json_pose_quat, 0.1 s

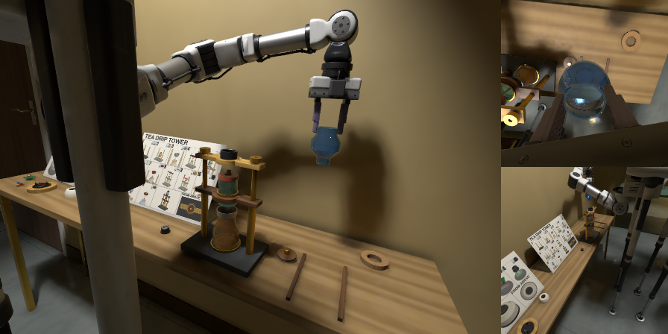R 558 -387 374, 0 -1 -100, 18 -98 1, 49. Base. Camera -72 -369 432, 92 26 -28, 29 -96 6
{"arm": {"position": [0.558, -0.387, 0.374], "rotation": [0.003, 0.996, 0.090, 0.001], "gripper": 0.049}, "base": [0.000, 0.000, 0.000]}

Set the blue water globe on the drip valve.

{"arm": {"position": [0.549, -0.346, 0.398], "rotation": [0.002, 0.996, 0.090, 0.000], "gripper": 0.038}}
